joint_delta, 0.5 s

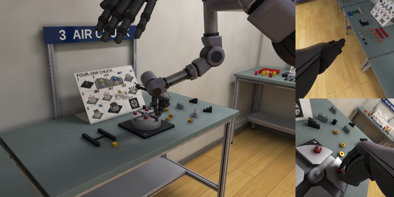R joints -13 -3 82 -26 -98 143, 210 -338 937, 1 0 -100, -77 -64 0, 9, tips 14 32 125, 22 60 126, 5 52 125, -12 43 56, -28 40 51. L joints 21 46 134 57 -113 81, 447 331 1402, -6 -50 -87, -78 -52 35, 29, tips 55 -104 74, 30 -143 97, 5 -154 102, -20 -144 98, -44 -120 88. Torso joints 768. Base. Camera 556 882 1410, -22 -93 -30, -97 23 1

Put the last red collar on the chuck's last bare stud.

R500500498500501501505t500496500i500503500m500503500r500500500l500500500 L500501500501500500499t500500500i500500501m500500500r500500500l499498497
